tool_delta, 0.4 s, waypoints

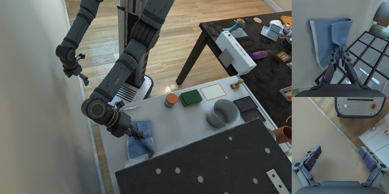R -298 796 515, 0 100 0, 91 0 -42, 106. L 61 616 153, 74 64 -21, 67 -72 19, 4. Camera 1450, 11 87 47, 99 -13 0

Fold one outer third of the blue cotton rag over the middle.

R500500500500500500501 L503500499498505496502
